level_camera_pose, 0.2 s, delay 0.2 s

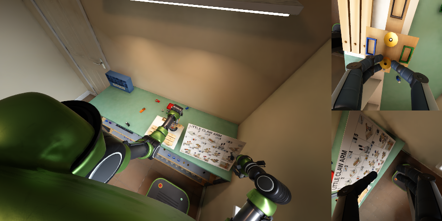R 384 673 138, 13 97 22, 21 19 -96, 41, tips 0 -30 145, 12 28 147, -12 29 147. L 100 879 547, -4 100 -9, 36 10 93, 15, tips 0 16 145, 12 -16 147, -12 -16 146. Base. Camera 1824, 0 79 61, 100 0 0
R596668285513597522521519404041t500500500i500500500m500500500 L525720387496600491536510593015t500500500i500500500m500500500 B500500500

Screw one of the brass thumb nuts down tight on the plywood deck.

R596668285513597522521519404042t500501500m500501500 L525719387496600491536510593023t500505500i500495500m500495500
